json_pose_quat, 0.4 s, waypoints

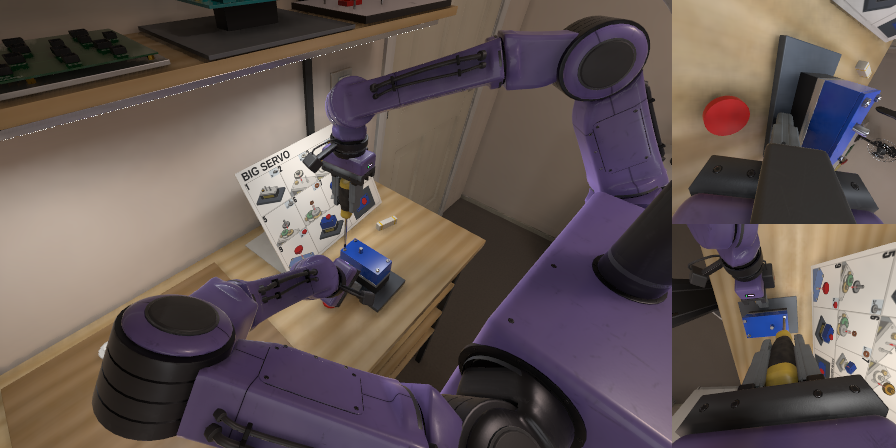R 479 21 1105, 0 0 -100, 98 19 0, 30. L 418 46 889, 7 -63 -77, 8 -77 64, 0. Base. Camera 108 388 1523, 54 -49 -68, -67 -75 1
{"right": {"position": [0.479, 0.021, 1.105], "rotation": [0.002, -0.635, -0.773, 0.000], "gripper": 0.030}, "left": {"position": [0.418, 0.046, 0.889], "rotation": [0.338, 0.939, 0.051, 0.020], "gripper": 0.000}, "base": [0.000, 0.000, 0.000]}

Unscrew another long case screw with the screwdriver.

{"right": {"position": [0.481, 0.021, 1.104], "rotation": [0.001, -0.680, -0.733, 0.000], "gripper": 0.020}, "left": {"position": [0.418, 0.046, 0.885], "rotation": [0.336, 0.940, 0.051, 0.018]}}
